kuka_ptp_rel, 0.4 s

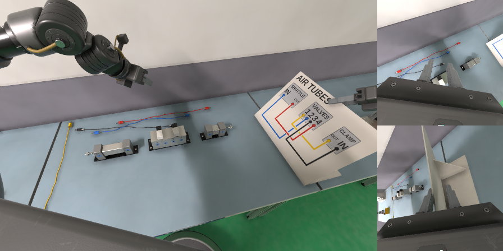R joints 93 40 -109 28 -55 57 -97, 715 -459 246, 39 62 -68, 36 -78 -50, 30. L joints 103 52 -88 120 -71 -20 -39, 593 276 328, 64 -17 -75, -25 -97 0, 33. Torso joints 778. Base. Head 12 50. Camera 128 14 670, 64 13 -76, 20 -98 0

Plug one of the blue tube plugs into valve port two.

R: PTP_REL {A1 -0.14, A2 -0.54, A3 -1.22, A4 -0.98, A5 0.97, A6 1.25, A7 0.59}
R: GRIP(29.6)
L: PTP_REL {A1 -0.12, A2 -0.23, A3 -0.06, A4 -0.33, A5 0.08, A6 -0.06, A7 -0.14}
